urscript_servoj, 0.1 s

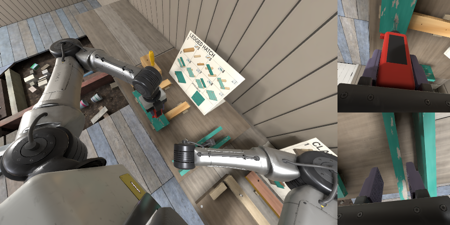R joints 84 9 -112 133 59 -93 -35, 298 -8 152, 30 -8 -95, -29 -96 -1, 42. L joints 72 62 -77 142 86 -89 154, 325 221 243, -4 -11 -99, 97 -25 -1, 42. Torso joints 349. Base. Head 41 68. Camera 204 38 713, 29 25 -93, 66 -75 0
servoj([1.4628, 0.1596, -1.9495, 2.3156, 1.0271, -1.6145, -0.6155]) # right
rq_move(141) # right
servoj([1.2628, 1.0843, -1.3486, 2.4730, 1.5005, -1.5456, 2.6909]) # left
rq_move(141) # left
set_torso([0.349])
set_base([0.000, 0.000, 0.0000])
set_head([0.7186, 1.1834])

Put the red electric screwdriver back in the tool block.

servoj([1.4638, 0.1611, -1.9490, 2.3210, 1.0290, -1.6168, -0.6128]) # right
servoj([1.2520, 1.0813, -1.3583, 2.4787, 1.4766, -1.5391, 2.6804]) # left
rq_move(171) # left
set_torso([0.348])
set_base([0.000, 0.000, -0.0003])
